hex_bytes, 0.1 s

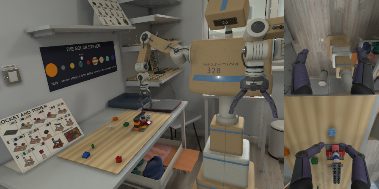R -18 489 1360, 0 100 -1, 86 0 -51, 39, tips 0 -28 146, 0 27 147. L 398 311 699, 0 100 0, -88 0 47, 126, tips 0 75 146, 0 -74 147. Base. Camera 591, -3 27 96, 100 10 0

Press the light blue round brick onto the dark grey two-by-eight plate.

82A80487F800800800B16800800800800800800800800800800800800000800800800800800800800800800
